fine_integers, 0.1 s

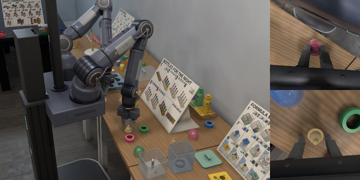R 261 -235 25, -1 0 -100, 60 -80 0, 45. L 239 31 114, -14 -5 -99, -32 95 0, 20. Base. Camera -375 -1388 954, 44 76 -47, 87 -49 3
26142,-23509,2467,-29765,-9973,102,4464,23863,3086,11426,4907,-29534,414,1951,0,0,0

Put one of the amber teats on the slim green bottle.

26105,-23391,1798,-29782,-9954,79,4464,23854,3096,11397,4908,-29536,404,1352,-6,-2,3
